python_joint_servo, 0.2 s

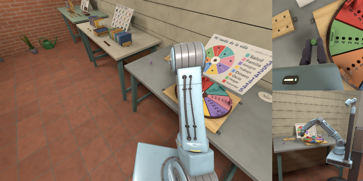R joints -19 43 -23 90 -60 35 -91, 713 -73 947, 47 -58 -67, -78 -62 -1, 15. Torso joints 463. Base. Camera 16 197 1448, 64 11 -76, 16 -99 0
arm.servo_j([-0.326, 0.747, -0.406, 1.572, -1.049, 0.609, -1.587])
arm.gripper.move(0.015)
torso.move(0.463)
base.move(0.000, 0.000, 0.000)

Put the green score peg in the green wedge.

arm.servo_j([-0.339, 0.716, -0.463, 1.661, -1.047, 0.664, -1.516])
arm.gripper.move(0.000)
